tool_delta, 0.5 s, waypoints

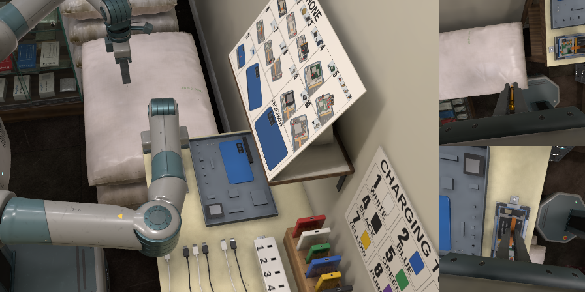R -103 1191 839, 0 100 0, -98 0 -20, 10. L -246 1079 1111, 0 100 0, 22 0 -98, 10. Base. Camera 1219, 4 79 62, 100 -5 0

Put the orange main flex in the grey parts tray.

R499501487501500500499 L500500500499500499490 B500500500
